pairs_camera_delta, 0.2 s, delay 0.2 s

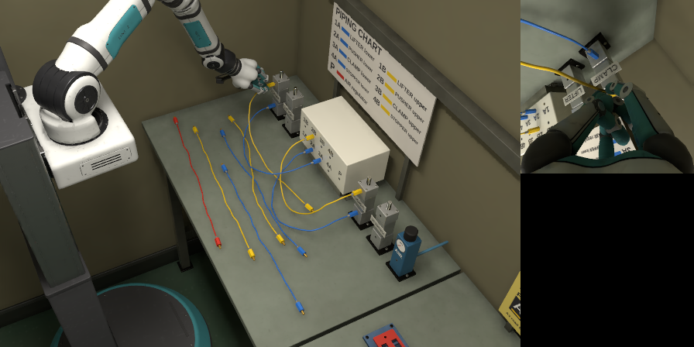R 16 -296 1998, 64 26 72, 64 -71 -31, 24, tips 0 32 91, 9 -4 147, -3 -11 124, 8 -14 107, -8 -4 147. Base. Camera 1398, 0 -68 -73

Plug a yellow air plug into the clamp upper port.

position x=+14 y=-7 z=+2 rotation rx=+0.0 ry=+0.1 rz=+0.0 grip=+6 thumb thumb_x=+0 thumb_y=-4 thumb_z=+9 index index_x=-4 index_y=+8 index_z=-2 middle middle_x=-9 middle_y=-5 middle_z=-13 ring ring_x=+4 ring_y=-2 ring_z=-13 little little_x=+2 little_y=+7 little_z=-3 | base forward=+0 left=+0 turn_left=+0.0
